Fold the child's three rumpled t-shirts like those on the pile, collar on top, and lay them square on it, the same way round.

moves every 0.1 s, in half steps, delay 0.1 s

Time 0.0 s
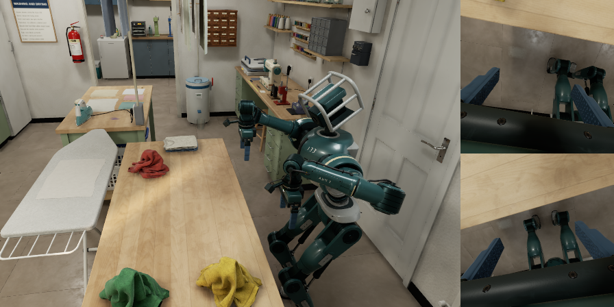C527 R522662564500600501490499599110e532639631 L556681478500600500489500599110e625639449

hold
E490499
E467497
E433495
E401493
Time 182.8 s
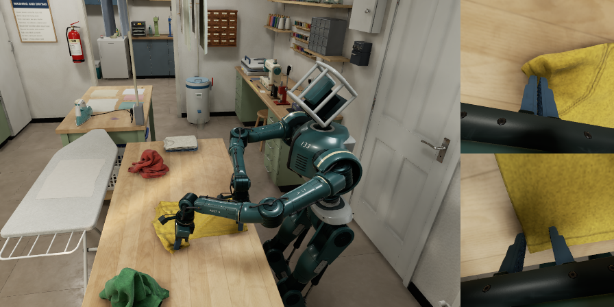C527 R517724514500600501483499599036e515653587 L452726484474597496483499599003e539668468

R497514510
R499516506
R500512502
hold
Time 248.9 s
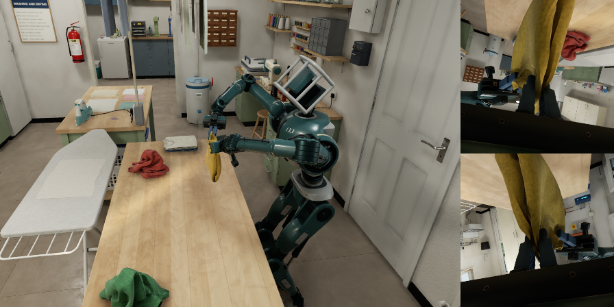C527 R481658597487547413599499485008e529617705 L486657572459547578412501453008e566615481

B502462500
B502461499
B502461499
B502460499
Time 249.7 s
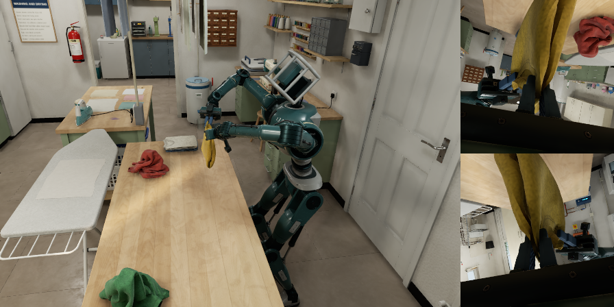C527 R474658632487547413599499484008e522617742 L478657608459547578412501453008e558615518

L501502496 B502458499
B502458499
B502458499
B502459499
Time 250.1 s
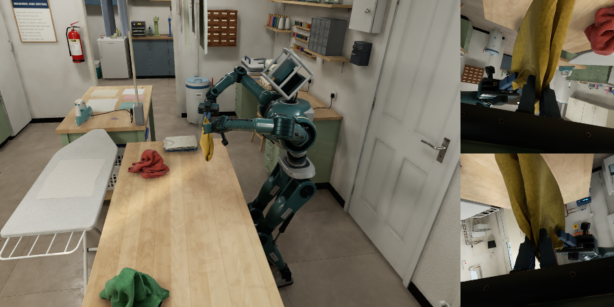C527 R471658648487547413599499484008e519617755 L475657623459547578411501454008e555615532

B502460499
B502460500
B502460500
B502460499
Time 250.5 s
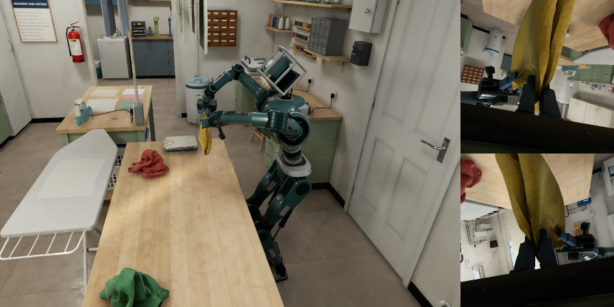C527 R467658665486547413599499484008e516617773 L472657640459547578411501454008e551615549

B502461499
B502462499
B502463500
B501464499
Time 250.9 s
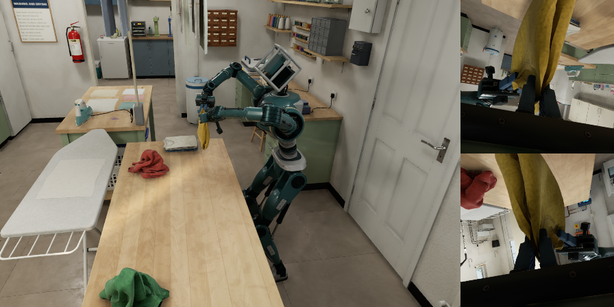C527 R464658681486547413599499484008e513617789 L468657657460547578411501454008e547615565

B501465499
B502466499
B502467500
B502468500
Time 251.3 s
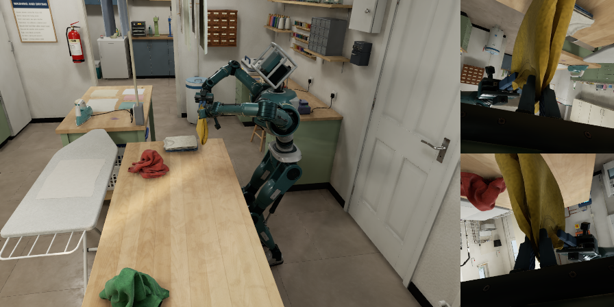C527 R461658696486547413599499483008e510617804 L466657672460547579411501454008e544615580

B501470500
B501472499
B501473499
B502474500
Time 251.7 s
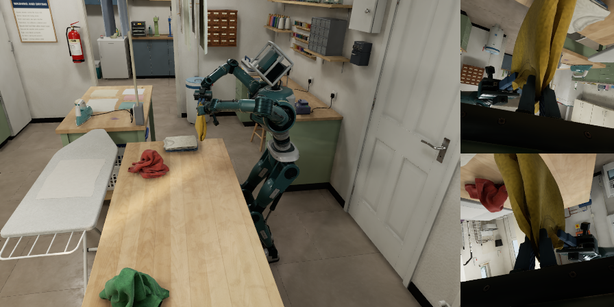C527 R458658709486547413599499483008e508617817 L463657684460547579411501454008e542615593

B501477500
B501479499
B501480499
B501481500
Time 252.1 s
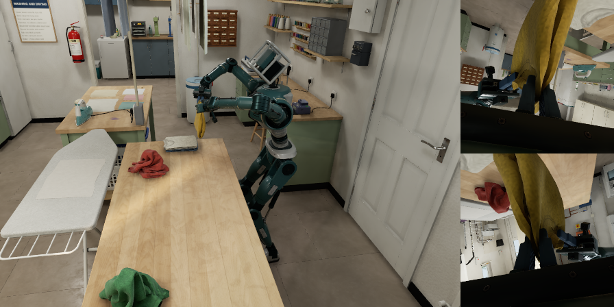C527 R457658719486547413599499483008e506617827 L461657694460547579411501454008e539615603

B501484500
B501486500
B501488500
B500490500
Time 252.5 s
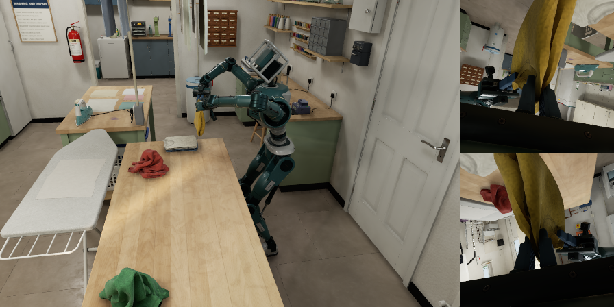C527 R455658725486547413599499483008e504617834 L460657700460547579411501454008e538615610

B500492500
B500494500
B500496500
hold
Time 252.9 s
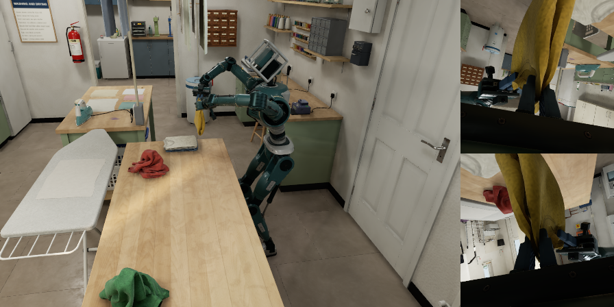C527 R455658728486547413599499483008e504617838 L459657704460547579411501454008e537615614

hold
hold
R500500500 L500500500500500500500
hold
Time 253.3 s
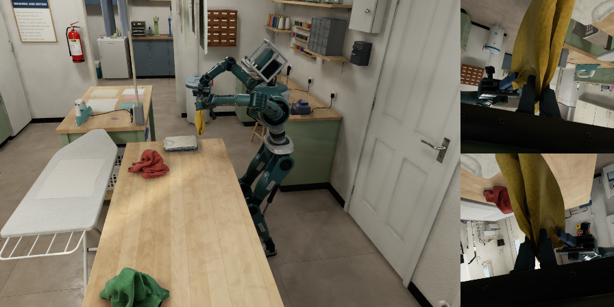C527 R455658728486547413599499483008e504617838 L459657704460547579411501454008e537615614

R500502502 L500502500
R500506502 L500506500
R499510504 L498512502
R499516506e495522509 L498518504500498500500e490516497
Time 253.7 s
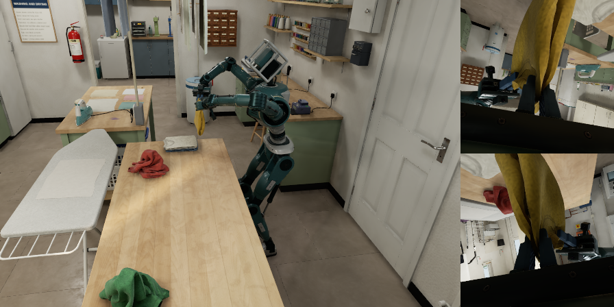C527 R455658729486547413599499483008e504617838 L459658704460547579411501454008e537616614

R497524508498500498500 L497526506
R495536509 L497538510502498498500
R493542509498498498500e489542511 L494546513502496498500e478528499
R491542507499498496500e487548508 L493548511500496498500
